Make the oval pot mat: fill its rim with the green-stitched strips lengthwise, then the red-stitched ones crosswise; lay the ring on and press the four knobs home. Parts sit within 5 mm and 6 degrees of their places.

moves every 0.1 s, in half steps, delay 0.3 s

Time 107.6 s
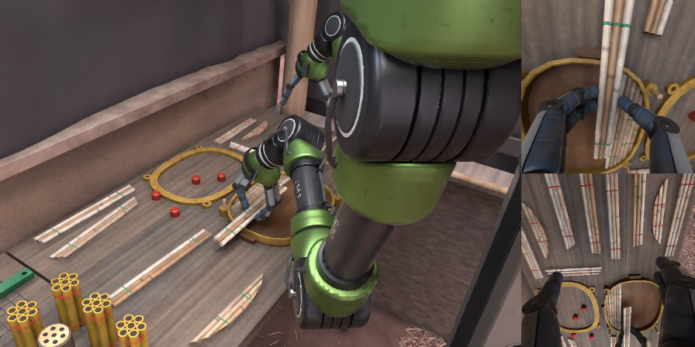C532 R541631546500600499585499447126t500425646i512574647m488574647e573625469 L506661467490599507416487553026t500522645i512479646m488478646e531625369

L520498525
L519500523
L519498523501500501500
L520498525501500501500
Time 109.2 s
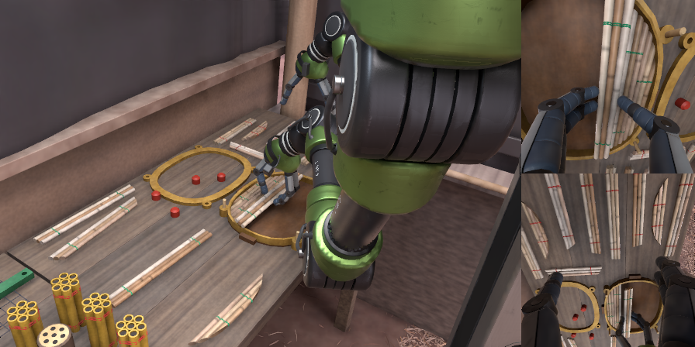C532 R541631546500600499585499447126t500425646i512574647m488574647e573625469 L517661483486599510417483554026t500522645i512479646m488478646e535620382

hold
hold
hold
Lt500497500
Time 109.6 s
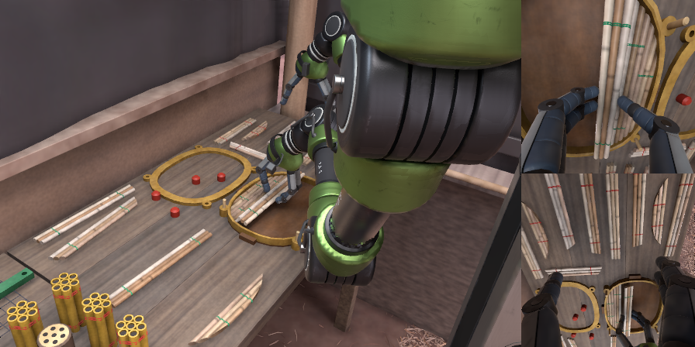C532 R541631546500600499585499447126t500425646i512574647m488574647e573625469 L518661484486598510417482553026t500522645i512479646m488478646e536619384

Li500501500m500502500
Lt500503501i500498501m500498501
Lt500503501m500499501
Lt500506501i500494501m500495501
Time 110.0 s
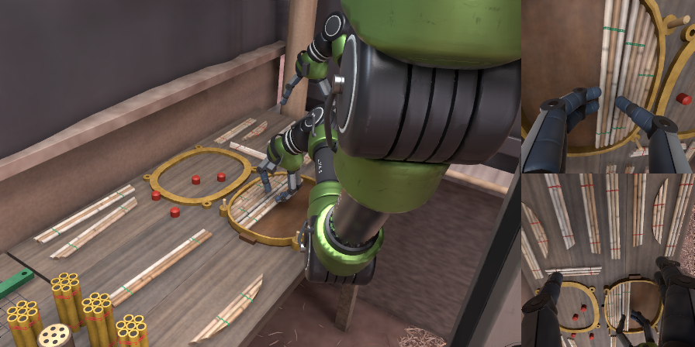C532 R541631546500600499585499447126t500425646i512574647m488574647e573625469 L518661484486598510417482553019t500518644i512482645m488481646e536619384

L499504499501500501500t500508501i500492501m500493501
L499510501503502503500m500494500
L496516501m500496500
L497516500i500498500
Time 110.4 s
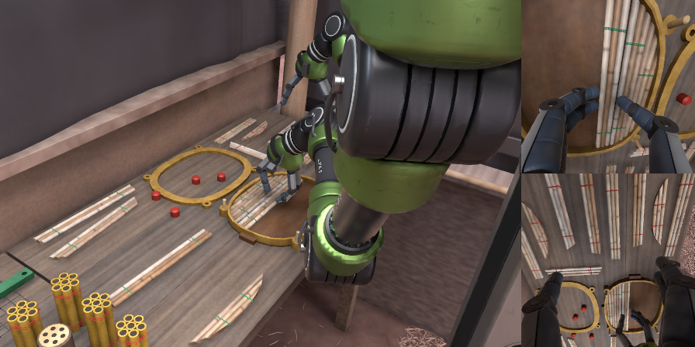C532 R541631546500600499585499447126t500425646i512574647m488574647e573625469 L518661484486598510417482553029t500524645i512477647m488477647e536619384

L499516501
L500514500
L499512501
L494506503
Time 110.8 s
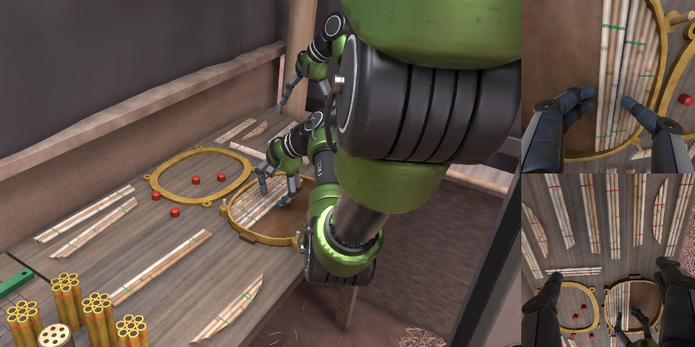C532 R541631546500600499585499447126t500425646i512574647m488574647e573625469 L518664485485598511418481554037t500528646i512473647m488473647e536619383

L493502504
L491500503
hold
hold
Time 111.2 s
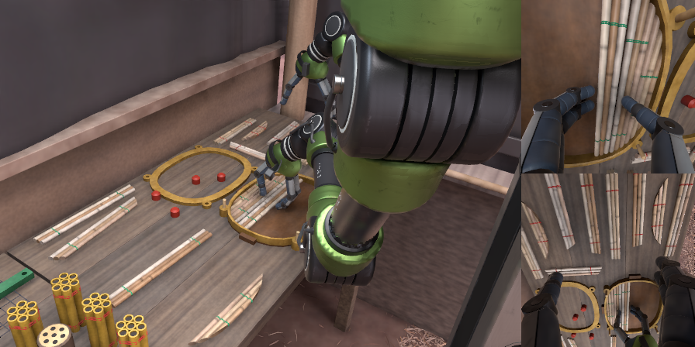C532 R541631546500600499585499447126t500425646i512574647m488574647e573625469 L517666486485598511418481554037t500528646i512473647m488473647e536619384

L499498499
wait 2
L502490496
L503480492
L501470480499500499500
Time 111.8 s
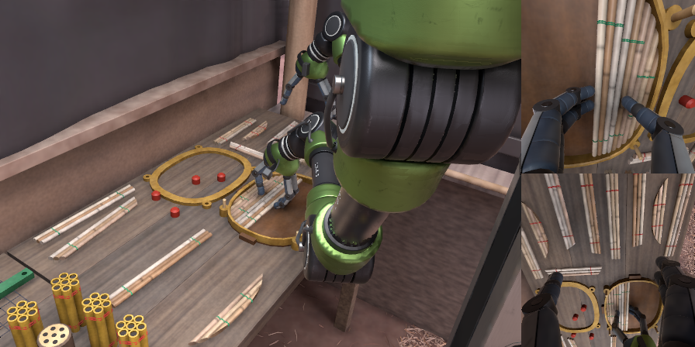C532 R541631546500600499585499447126t500425646i512574647m488574647e573625469 L516666486485598511418481554037t500528646i512473647m488473647e535619384

L497464465495500494500
L488456437492502488500
L482450413491502487500
L477460390491502487500
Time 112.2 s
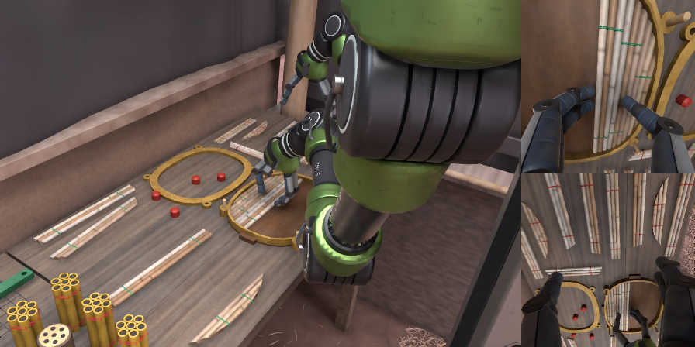C532 R541631546500600499585499447126t500425646i512574647m488574647e573625469 L516662484485598510418482554038t500528646i512473647m488473647e535620383

L473476377493502490500
L473492372
L473502372496502496500
L473506372496502496500
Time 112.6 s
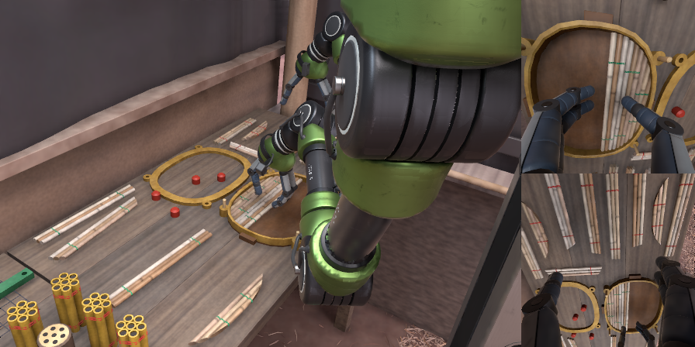C532 R541631546500600499585499447126t500425646i512574647m488574647e573625469 L513656469492599506418490556038t500528646i512473647m488473647e533624373

L470508372
L469506370496502496500
L471504369
L472504367496502496500
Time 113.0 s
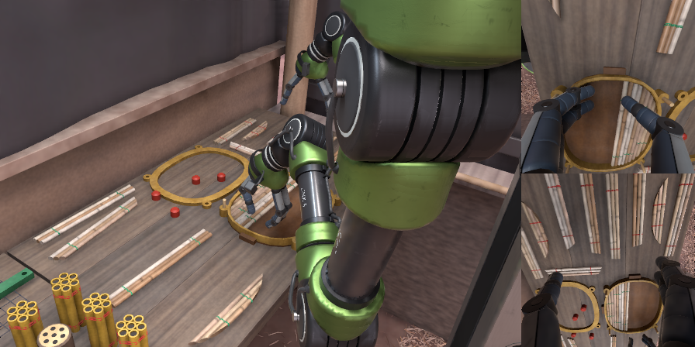C532 R541631546500600499585499447126t500425646i512574647m488574647e573625469 L509657450495600505418493557038t500528646i512473647m488473647e532629355

L471506366
L471506366496502496500
L471506366
L471506366496502498500
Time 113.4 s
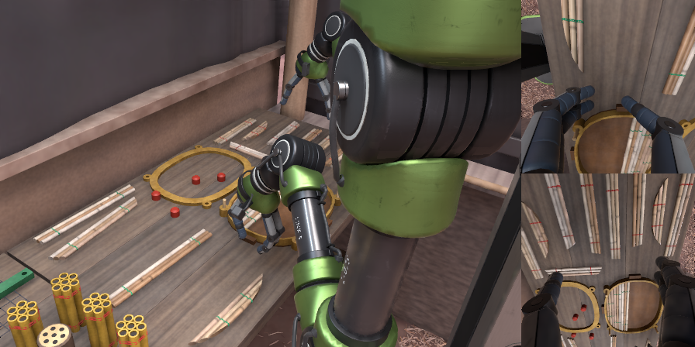C532 R541631546500600499585499447126t500425646i512574647m488574647e573625469 L504658429497600504418496558038t500528646i512473647m488473647e534631337

L473510372496502498500
L478526395
L484544422497500497500
L492552453
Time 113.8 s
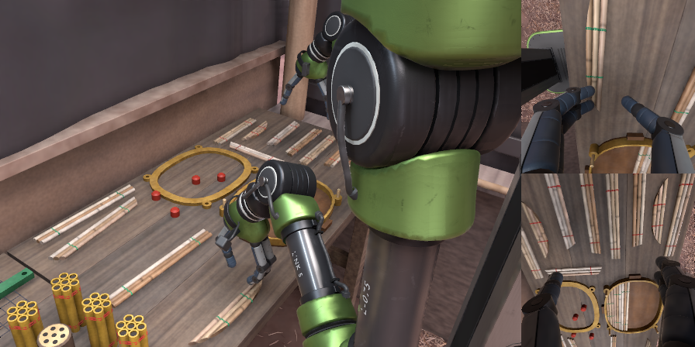C532 R541631546500600499585499447126t500425646i512574647m488574647e573625469 L499659409499600502419498558038t500528646i512473647m488473647e540629320

L495548474
L499532490
hold
hold
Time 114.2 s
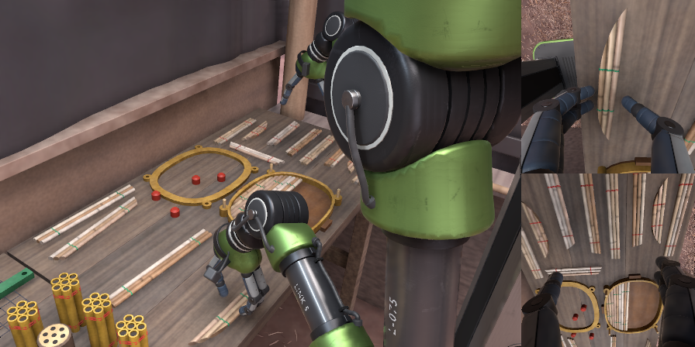C532 R541631546500600499585499447126t500425646i512574647m488574647e573625469 L497666399500600501419500559038t500528646i512473647m488473647e545626312

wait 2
L503500497
L504500499
L504502499
hold
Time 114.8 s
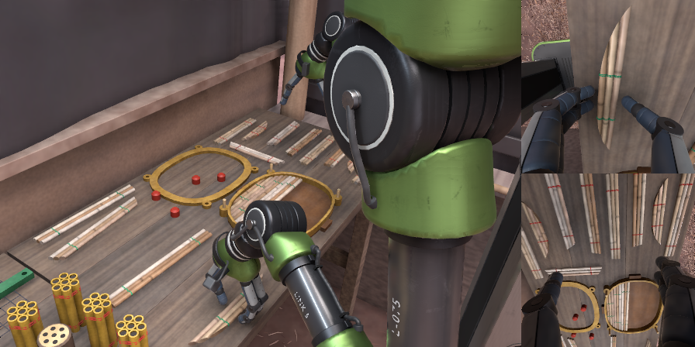C532 R541631546500600499585499447126t500425646i512574647m488574647e573625469 L497668399500600501419500558038t500528646i512473647m488473647e546626311

L501504499
Lt500495500i500504500m500504500
Li500505500m500505500
Lt500495500i500505500m500505500
Lt500499500i500501500m500501500
Lt500496499i500502499m500502499
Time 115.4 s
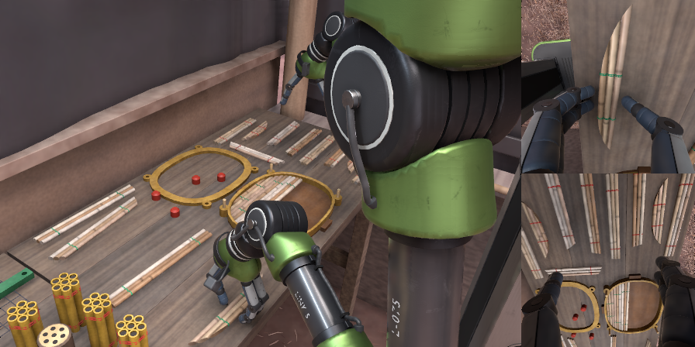C532 R541631546500600499585499447126t500425646i512574647m488574647e573625469 L497668399500600501419500558033t500526646i512475647m488475647e545626311

Li500502499m500502499
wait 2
L502500496
L502496496
L502492496
L501486499
L501482501
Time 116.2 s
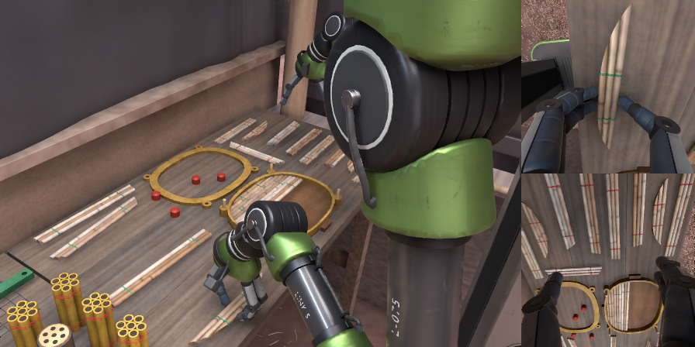C532 R541631546500600499585499447126t500425646i512574647m488574647e573625469 L497668399500600501419499558027t500523645i512478646m488478646e545626311

L504480504
L505484512
L506486519
L508490523
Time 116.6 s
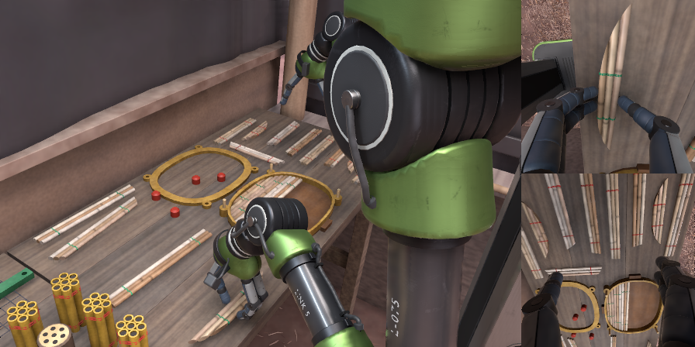C532 R541631546500600499585499447126t500425646i512574647m488574647e573625469 L497666399500600501419500558027t500522645i512478646m488478646e545626311

L506494524
L506494524
L506496524
L506496524501498501500
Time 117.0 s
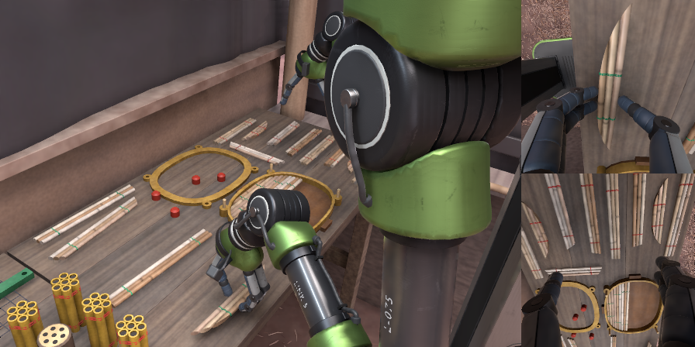C532 R541631546500600499585499447126t500425646i512574647m488574647e573625469 L498664403500600501419500558027t500522645i512478646m488478646e543627314

L505496523
L505494520
L504496516
L504496513
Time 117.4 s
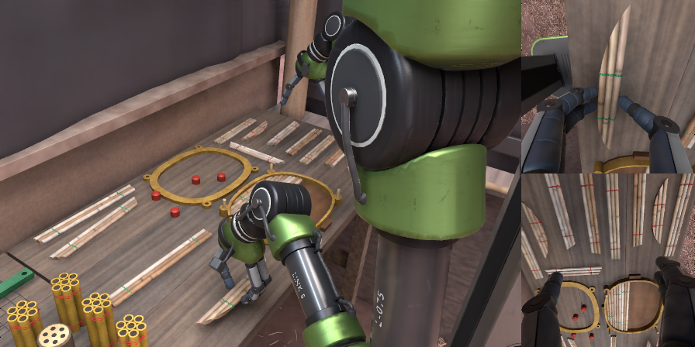C532 R541631546500600499585499447126t500425646i512574647m488574647e573625469 L499664407500600501419499558027t500522645i512478646m488478646e541628317

L504498510
hold
hold
hold
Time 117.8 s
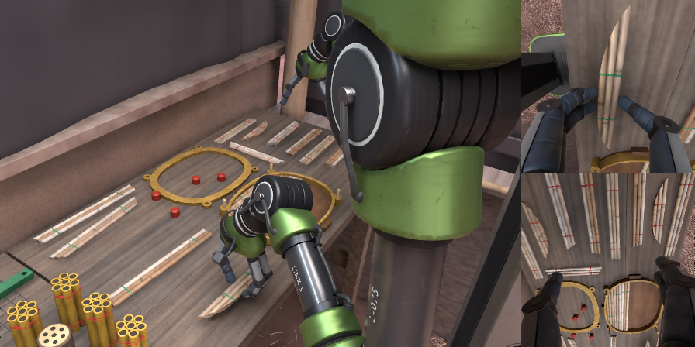C532 R541631546500600499585499447126t500425646i512574647m488574647e573625469 L500663409499600501418499558027t500522645i512478646m488478646e539628319

hold
L503498500
L503498503i500502500
L503498506
L504498510500498500500
L505496514
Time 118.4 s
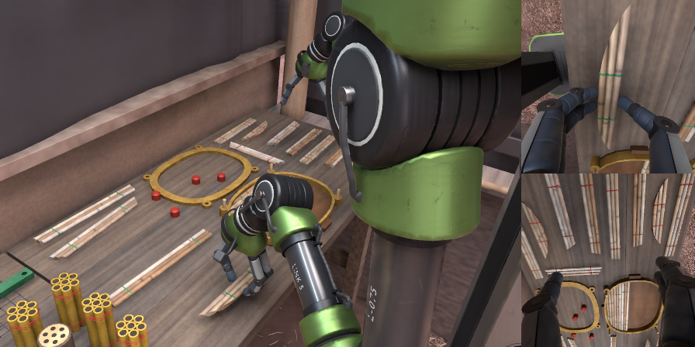C532 R541631546500600499585499447126t500425646i512574647m488574647e573625469 L500663410499600501418499558027t500522645i512478646m488478646e539629320

L506496519m500502500
L508496523500498500500
L508496526
L509496527500498500500
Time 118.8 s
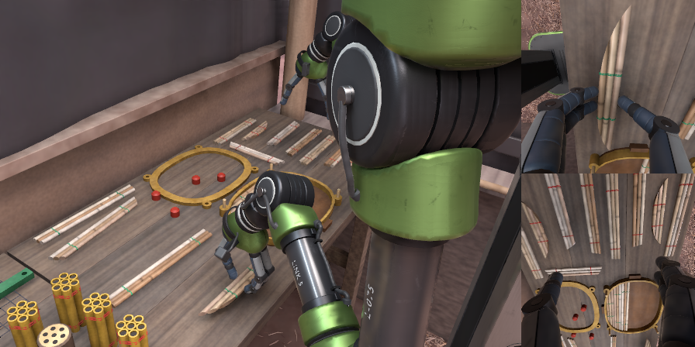C532 R541631546500600499585499447126t500425646i512574647m488574647e573625469 L500663412499600501418499557027t500522645i512478646m488478646e538629322

L510494529
L512494527
L512494527501498499500
L512496527
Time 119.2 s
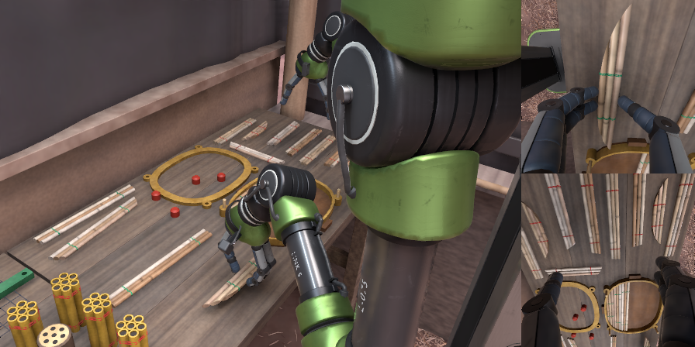C532 R541631546500600499585499447126t500425646i512574647m488574647e573625469 L502662417499600501417499556027t500522645i512478646m488479646e536630326

L513498526
L515498527
L516498526
L516498526
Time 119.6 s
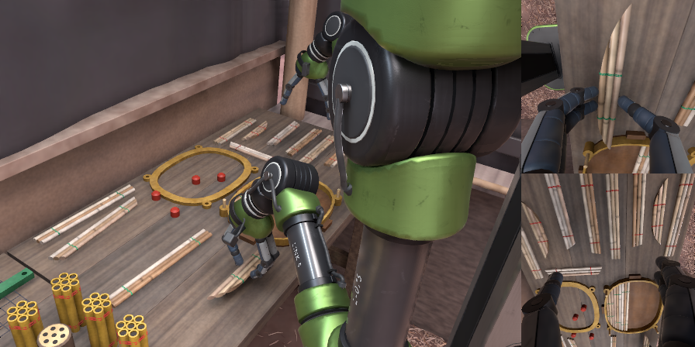C532 R541631546500600499585499447126t500425646i512574647m488574647e573625469 L503662421500600501417499556027t500522645i512478646m488479646e535630331

L516498526
L518498525
L518498525
L518496525
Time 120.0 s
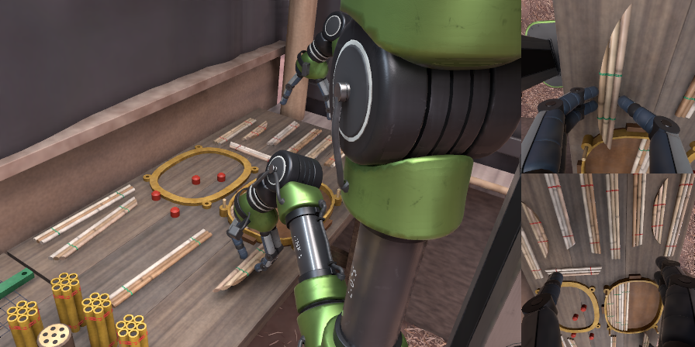C532 R541631546500600499585499447126t500425646i512574647m488574647e573625469 L506662426500600501417499556027t500522645i512478646m488479646e534631334

L519496526
L519496526
L519498526
L519498526
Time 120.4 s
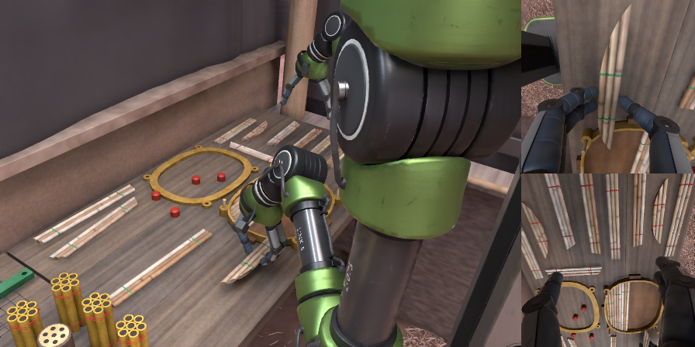C532 R541631546500600499585499447126t500425646i512574647m488574647e573625469 L508661430500600501417499556027t500522645i512478646m488479646e533631338

L518500525
L519500526
L519500526
L519500526
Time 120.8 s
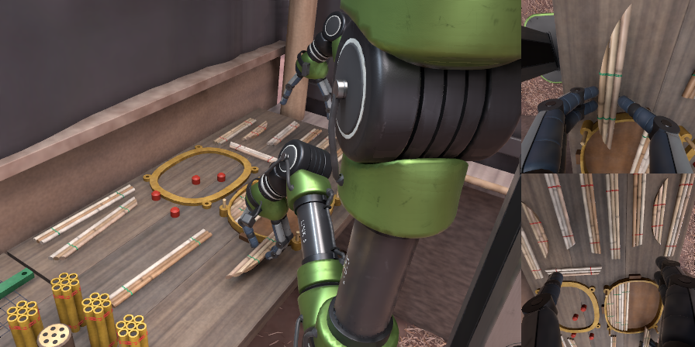C532 R541631546500600499585499447126t500425646i512574647m488574647e573625469 L511661435500600501417499556027t500522645i512478646m488479646e533631342

L519498526
L520500525
L520500525
L519500526
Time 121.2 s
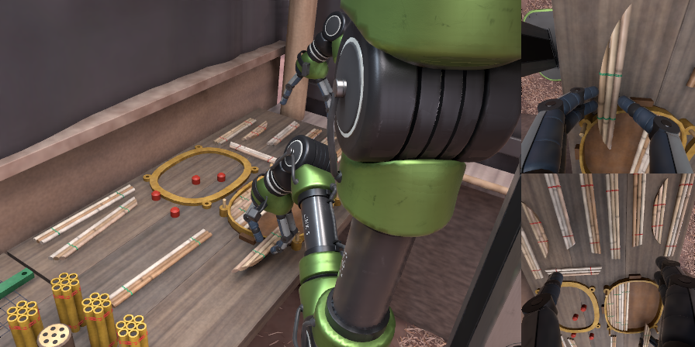C532 R541631546500600499585499447126t500425646i512574647m488574647e573625469 L514661439500600501417499556027t500522645i512478646m488479646e533630346

L519500526
L519498526
L519498526
L518498525
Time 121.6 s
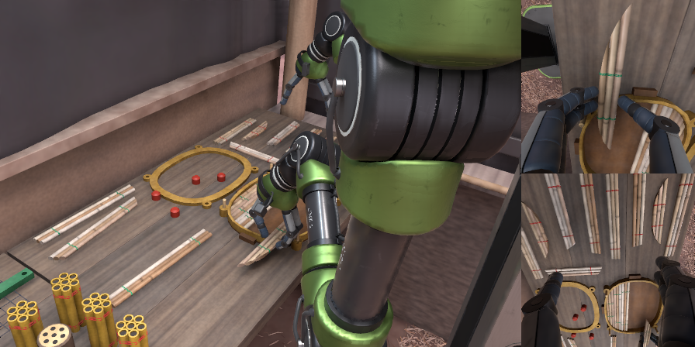C532 R541631546500600499585499447126t500425646i512574647m488574647e573625469 L517662443500600501417499556027t500522645i512478646m488479646e533630350

L518498525
L519498523
L522500523
L525500523500498500500
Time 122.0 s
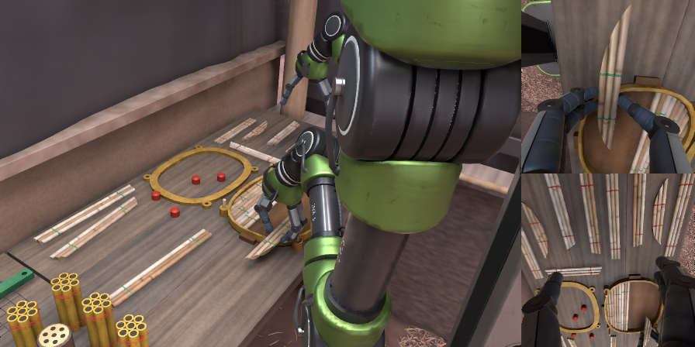C532 R541631546500600499585499447126t500425646i512574647m488574647e573625469 L519661448500600501417499556027t500522645i512478646m488479646e533629355

L525502523
L520500522
L520498522500500500500
L522498523
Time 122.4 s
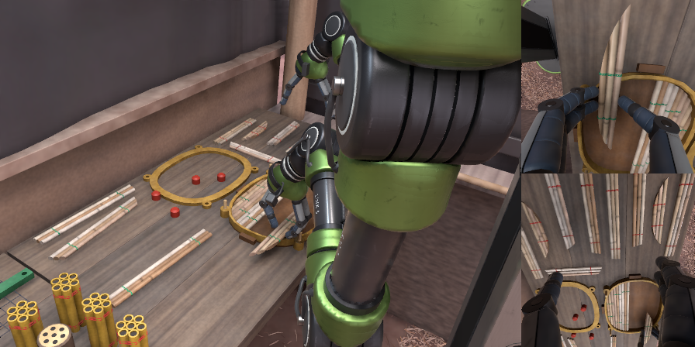C532 R541631546500600499585499447126t500425646i512574647m488574647e573625469 L523662451500600500417500555027t500523645i512479646m488479646e534628358

L525502523
L525502523t500498500m500501500
L523500522499500499500
L522498521
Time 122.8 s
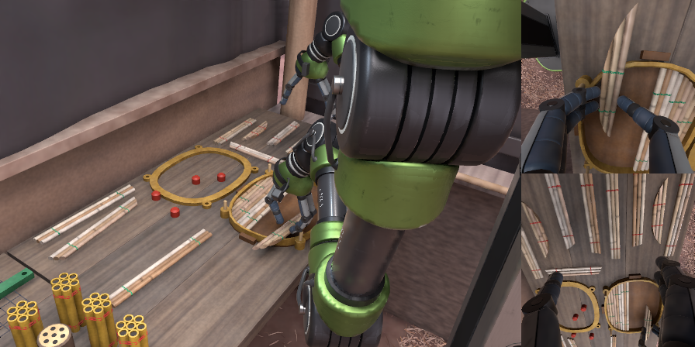C532 R541631546500600499585499447126t500425646i512574647m488574647e573625469 L526661455500600500417500555024t500521645i512481646m488480646e535627363

L522498521t500501501i500500501m500500501
R500498497 L523500519
L526498519500500497500
L526498519
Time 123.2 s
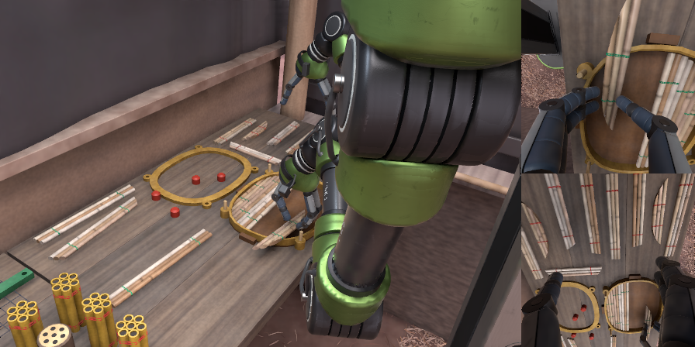C532 R541631546500600499585499447126t500425646i512574647m488574647e573625469 L529662459501600499417501555022t500520645i512480646m488480646e536626366

L526498519
L525500521
L525500521499500499500
L523500519
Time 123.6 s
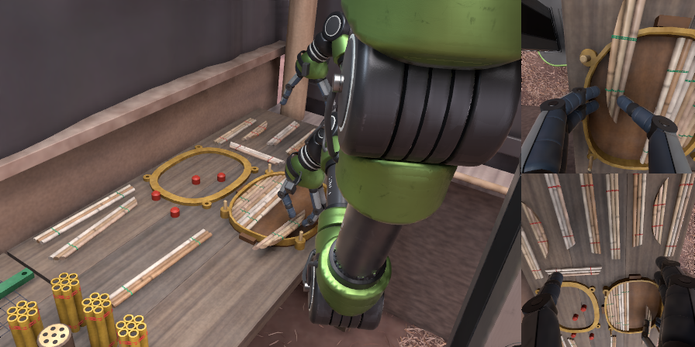C532 R541631546500600499585499447126t500425646i512574647m488574647e573625469 L533662462502600499417502555024t500521646i512480647m488480647e537625370

L525498518
L525498518500500497500
L522498515
L518498513
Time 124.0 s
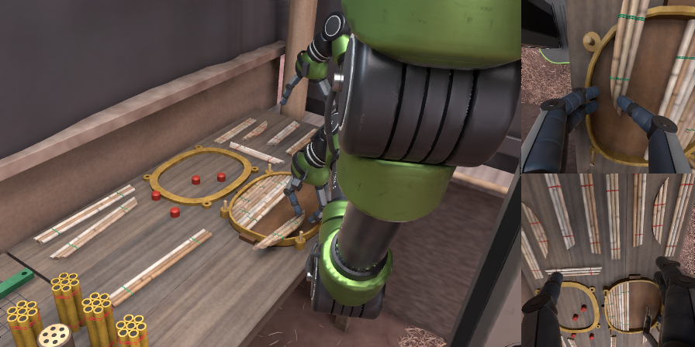C532 R541631546500600499585499447126t500425646i512574647m488574647e573625469 L537662466503600498417503555024t500521646i512480647m488480647e538624374

L514498512
L510498507
L507498504500500500500
hold
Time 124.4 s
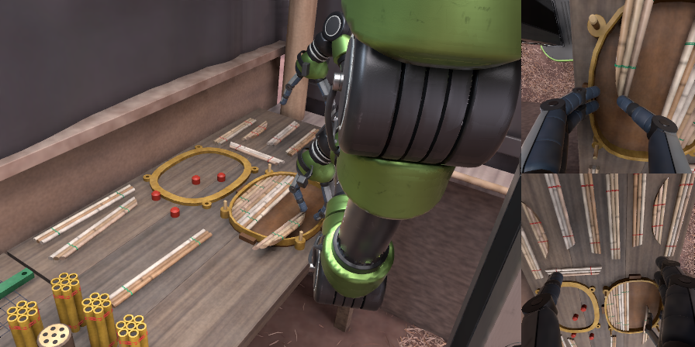C532 R541631546500600499585499447126t500425646i512574647m488574647e573625469 L540662468504600498417504555024t500521646i512480647m488480647e539622376

hold
hold
L495500491499500501500t500503500i500496500m500497500
L485500487497502503500t500506500i500494500m500494500
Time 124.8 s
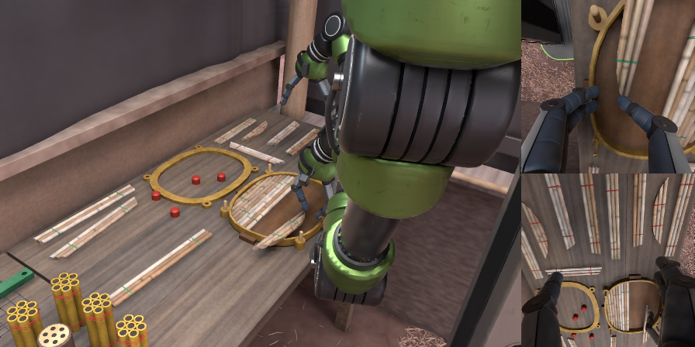C532 R541631546500600499585499447126t500425646i512574647m488574647e573625469 L541662469504600498417504555024t500521646i512480647m488480647e540622377

L471500478496502507500
L460498469494504511500
L453500464492504512500
L453502462491504514500
L459510467
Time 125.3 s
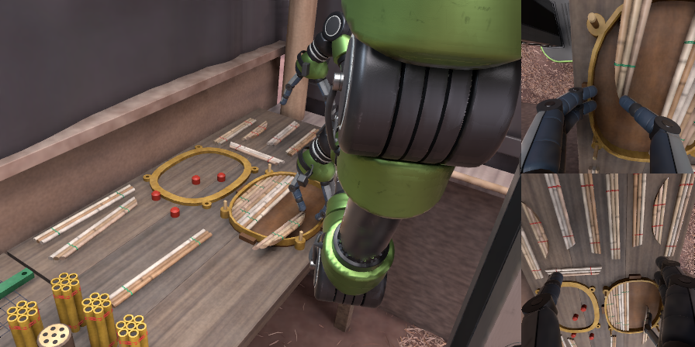C532 R541631546500600499585499447126t500425646i512574647m488574647e573625469 L538662467502600496417503556034t500526646i512475647m488475647e539623376

L468520472494502508500
L479524481497502506500
L491522487
L496514493
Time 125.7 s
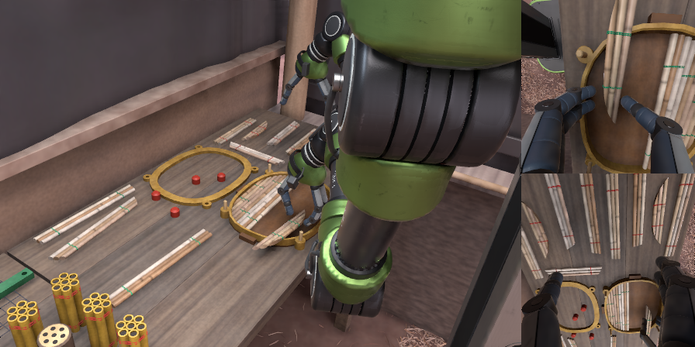C532 R541631546500600499585499447126t500425646i512574647m488574647e573625469 L531662462495600492418501557035t500527646i512474647m488474647e537624372

hold
L500502497
hold
hold
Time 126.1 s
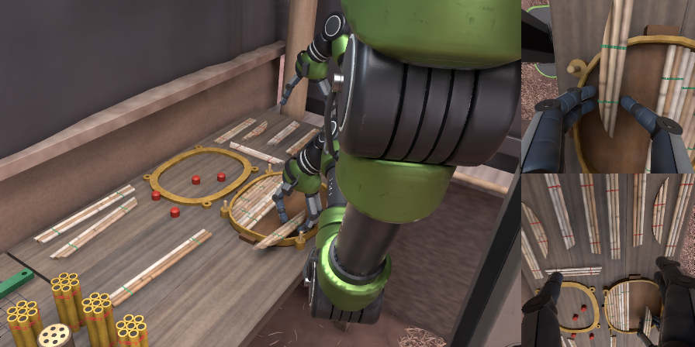C532 R541631546500600499585499447126t500425646i512574647m488574647e573625469 L529666460493599491419500558035t500527646i512474647m488474647e537625371

Lt500494500i500506500m500506500
hold
Lt500494500m500506500
Lt500496499i500503499m500503499
Lt500495498i500504498m500503498
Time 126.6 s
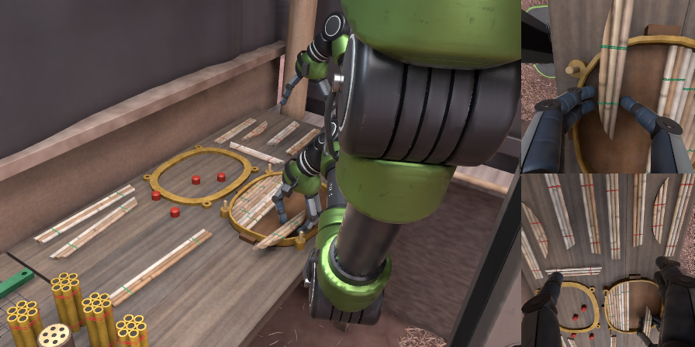C532 R541631546500600499585499447126t500425646i512574647m488574647e573625469 L529666460493599491419500558030t500524646i512477647m488477647e537625370

hold
Lt500494498i500506499m500505499
hold
hold
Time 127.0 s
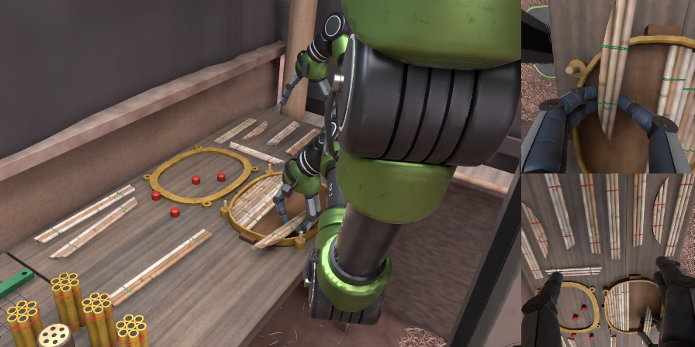C532 R541631546500600499585499447126t500425646i512574647m488574647e573625469 L529666460493599491419500558025t500521645i512479647m488480646e537625370

hold
L501496501
L504494504
L508494512500498500500
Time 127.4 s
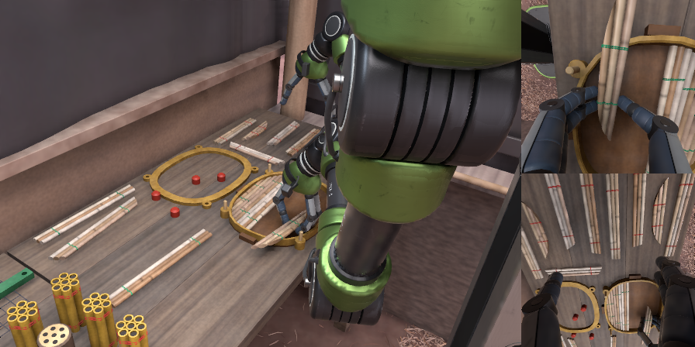C532 R541631546500600499585499447126t500425646i512574647m488574647e573625469 L529666460493599491419500558024t500521645i512479647m488480647e537625370

L512496519
L516496526500494500500
L519498532500494500500
L523498536500492500500
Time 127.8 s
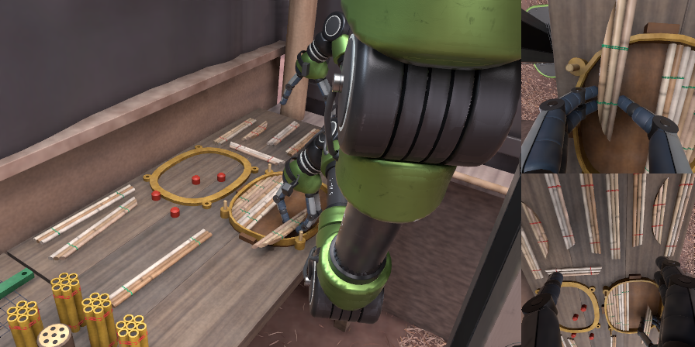C532 R541631546500600499585499447126t500425646i512574647m488574647e573625469 L529666461493599491418500558024t500521645i512479647m488480647e537624372

L523498536500492500500
L517498527
hold
hold
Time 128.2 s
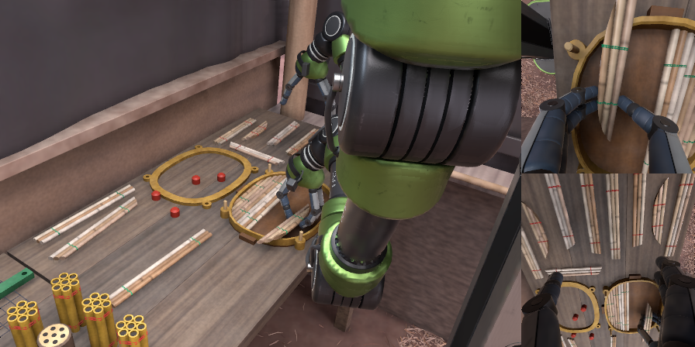C532 R541631546500600499585499447126t500425646i512574647m488574647e573625469 L532665467494599491416500555024t500521645i512479647m488480647e539621379

hold
hold
R514498506500498500500
R529500517
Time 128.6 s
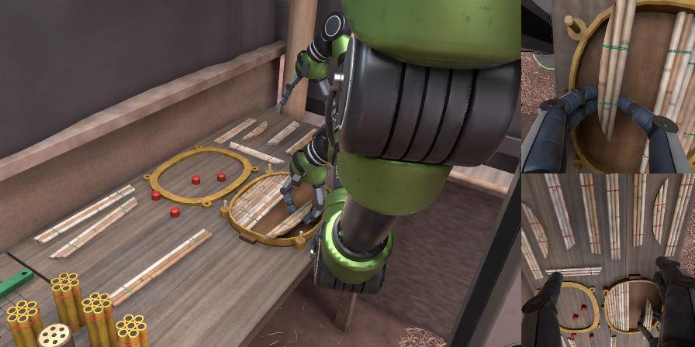C532 R541631546500600499585499447126t500425646i512574647m488574647e573625469 L534665470494599491415500553024t500521645i512479647m488480647e540620381

R553500530500494500500
R569500542501492501500
R579498549501490501500 L503498500
R582498555501490501500 L504498504500498500500
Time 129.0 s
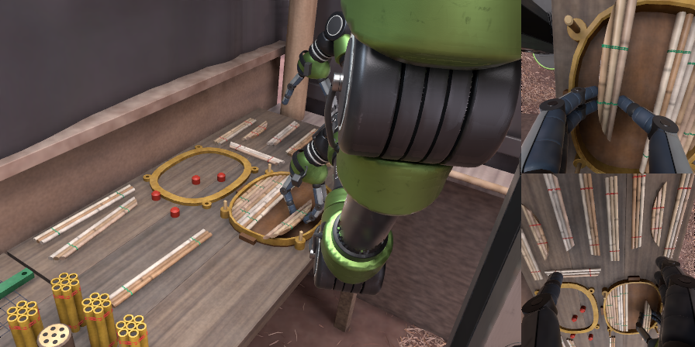C532 R544631548500600498586499448126t500425646i512574647m488574647e574624471 L534665470494599491415500553024t500521645i512479647m488480647e540620381

R579498552501490499500 L508498509500496500500
R572498548501490499500 L511498515
R558498536 L515500519500494500500
R543498526 L518498525501494499500
